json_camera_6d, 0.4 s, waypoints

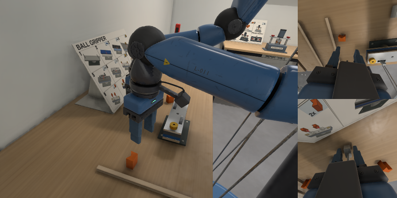R -55 7 731, -6 85 52, 53 -41 74, 36. L -16 87 441, -6 85 52, 60 -39 70, 45. Base. Camera 426, 6 -85 -52
{"right": {"position": [-0.055, 0.007, 0.731], "rotation": [-0.843, -0.326, 0.428, 0.535, -0.415, 0.737], "gripper": 0.036}, "left": {"position": [-0.016, 0.087, 0.441], "rotation": [-0.800, -0.357, 0.481, 0.596, -0.389, 0.702], "gripper": 0.045}, "base": [0.000, 0.000, 0.000]}

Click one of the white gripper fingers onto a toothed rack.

{"right": {"position": [-0.056, 0.016, 0.737], "rotation": [-0.843, -0.326, 0.428, 0.535, -0.414, 0.737], "gripper": 0.036}, "left": {"position": [-0.039, 0.109, 0.437], "rotation": [-0.902, -0.273, 0.335, 0.428, -0.454, 0.781], "gripper": 0.046}, "base": [0.000, 0.000, 0.000]}
